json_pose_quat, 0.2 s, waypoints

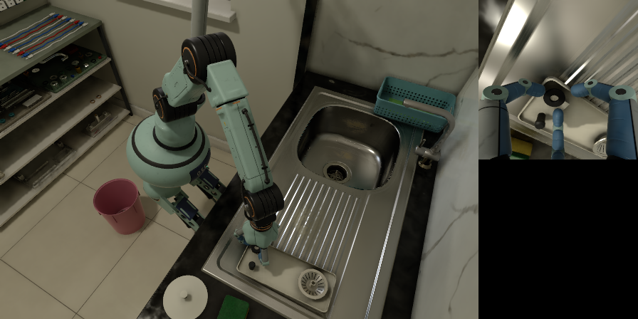R 408 -257 848, 0 0 -100, 99 17 0, 44, tips 0 -30 132, 26 15 133, -26 15 132. Base. Camera 548 -624 1714, -31 56 -77, 88 47 -1
{"arm": {"position": [0.408, -0.257, 0.848], "rotation": [0.001, -0.644, -0.765, 0.002], "gripper": 0.044, "thumb": [0.000, -0.030, 0.132], "index": [0.026, 0.015, 0.133], "middle": [-0.026, 0.015, 0.132]}, "base": [0.000, 0.000, 0.000]}

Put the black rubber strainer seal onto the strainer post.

{"arm": {"position": [0.408, -0.257, 0.851], "gripper": 0.046, "thumb": [0.000, -0.031, 0.132], "middle": [-0.027, 0.015, 0.133]}}
